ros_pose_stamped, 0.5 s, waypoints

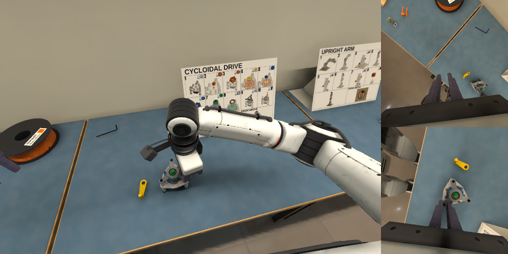R 374 -28 93, 0 0 -100, 97 23 0, 13. L 330 311 305, 0 0 -100, 82 -58 0, 21. Base. Head -9 48. Camera 148 -12 575, 66 -10 -74, -15 -99 0
right_pose: {position: {x: 0.3743, y: -0.0283, z: 0.0930}, orientation: {x: -0.621, y: -0.784, z: -0.002, w: 0.001}}
right_gripper: {position: 0.0133}
left_pose: {position: {x: 0.3297, y: 0.3106, z: 0.3049}, orientation: {x: -0.888, y: -0.460, z: 0.002, w: 0.000}}
left_gripper: {position: 0.0209}
base: {forward: 0.0000, left: 0.0000, turn_left: 0.000}
head: {pan: -0.149, tilt: 0.839}

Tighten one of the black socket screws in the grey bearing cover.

right_pose: {position: {x: 0.3743, y: -0.0293, z: 0.0988}, orientation: {x: -0.117, y: -0.993, z: -0.001, w: 0.001}}
left_pose: {position: {x: 0.3298, y: 0.3106, z: 0.3049}, orientation: {x: -0.888, y: -0.460, z: 0.002, w: 0.000}}
head: {pan: -0.151, tilt: 0.838}
